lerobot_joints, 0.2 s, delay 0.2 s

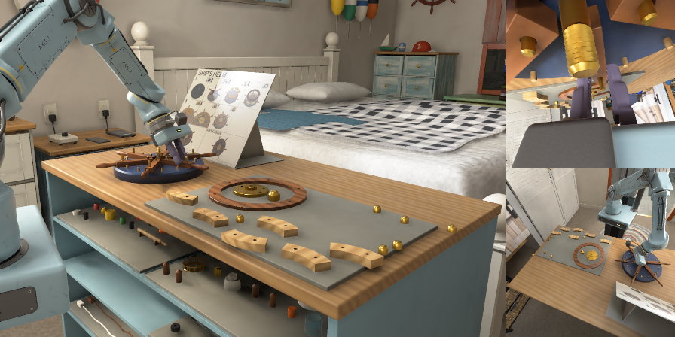R joints -51 53 -12 83 -42 62 -72, 545 337 48, 28 -41 -87, 89 45 7, 17. Torso joints 505. Base. Camera 95 -767 332, 51 82 -25, 85 -52 1
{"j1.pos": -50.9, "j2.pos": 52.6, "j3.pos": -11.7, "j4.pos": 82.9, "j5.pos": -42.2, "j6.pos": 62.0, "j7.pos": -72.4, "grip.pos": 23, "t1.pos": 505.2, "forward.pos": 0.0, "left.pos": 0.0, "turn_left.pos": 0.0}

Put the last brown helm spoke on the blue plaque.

{"j1.pos": -50.8, "j2.pos": 52.9, "j3.pos": -11.6, "j4.pos": 82.8, "j5.pos": -42.4, "j6.pos": 62.2, "j7.pos": -72.8, "grip.pos": 50, "t1.pos": 504.9, "forward.pos": 0.1, "left.pos": 0.0, "turn_left.pos": 0.0}
